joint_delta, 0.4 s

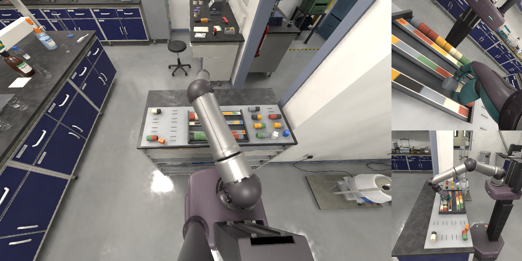R joints -21 71 -32 53 -150 -100 -6, 568 69 86, 0 0 -100, -100 1 0, 28, tips 15 26 124, 24 69 125, 6 69 125, -10 42 56, -22 41 51. Torso joints 816. Base. Camera 11 152 796, 51 -2 -86, -4 -100 0

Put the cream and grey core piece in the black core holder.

R500526505492508518503485t503528490i498485495m499486495r500500500l501500500
